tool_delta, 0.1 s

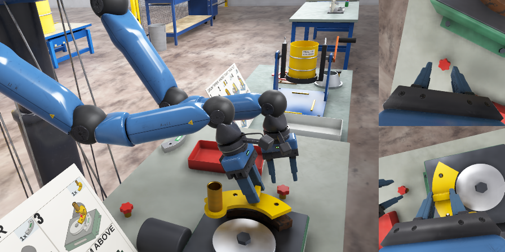R 126 525 646, 37 91 -17, -43 0 -90, 38. L 232 580 777, 17 98 -11, -97 19 18, 48. Base. Camera 657, -3 46 89, 100 7 0

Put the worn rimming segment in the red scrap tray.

R485506469500500500462 L506504494501499509506 B500500500
